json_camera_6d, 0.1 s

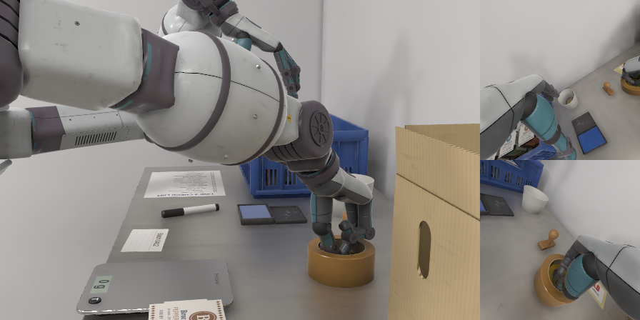R 168 155 868, 4 98 22, 81 -16 56, 0, tips 24 50 147, 26 68 148, 8 54 93. L 42 -145 1124, 1 98 20, -100 2 -9, 119, tips 21 13 152, 30 -130 154, 6 -130 154. Camera 361, -1 -98 -20
{"right": {"position": [0.168, 0.155, 0.868], "rotation": [-0.580, -0.155, 0.799, 0.813, -0.159, 0.560], "gripper": 0.000, "thumb": [0.024, 0.050, 0.147], "index": [0.026, 0.068, 0.148], "middle": [0.008, 0.054, 0.093]}, "left": {"position": [0.042, -0.145, 1.124], "rotation": [0.089, 0.198, -0.976, -0.996, 0.024, -0.086], "gripper": 0.119, "thumb": [0.021, 0.013, 0.152], "index": [0.030, -0.130, 0.154], "middle": [0.006, -0.130, 0.154]}}

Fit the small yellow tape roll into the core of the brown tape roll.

{"right": {"position": [0.168, 0.159, 0.867], "rotation": [-0.579, -0.155, 0.800, 0.814, -0.155, 0.560], "gripper": 0.066, "thumb": [0.021, -0.003, 0.151], "index": [0.019, 0.117, 0.152], "middle": [0.008, 0.054, 0.093]}, "left": {"position": [0.043, -0.144, 1.124], "rotation": [0.089, 0.198, -0.976, -0.996, 0.023, -0.086], "gripper": 0.119, "thumb": [0.021, 0.013, 0.152], "index": [0.030, -0.130, 0.154], "middle": [0.006, -0.130, 0.154]}}
